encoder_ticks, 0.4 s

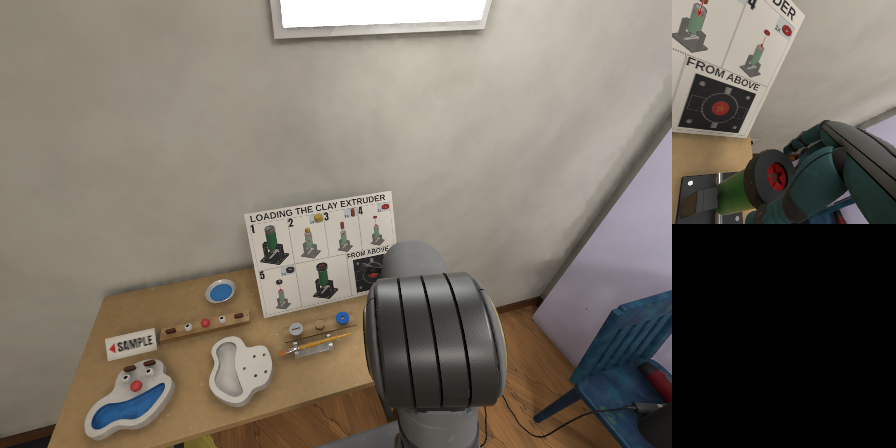R joints -64 12 -83 133 -25 15 53, 417 -144 176, -1 0 -100, 70 -71 0, 48, tips 13 -2 105, 13 81 106, 6 36 62. Torso joints 577. Base. Camera 21 136 759, 74 -20 -64, -27 -96 0
1316,2186,1104,3561,1768,2214,2648,48,13,-2,105,13,81,106,6,36,62,577,0,0,2048

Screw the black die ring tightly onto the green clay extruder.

1532,2065,1275,3579,1907,2142,2244,48,13,-3,105,13,81,106,6,36,62,577,0,0,2048
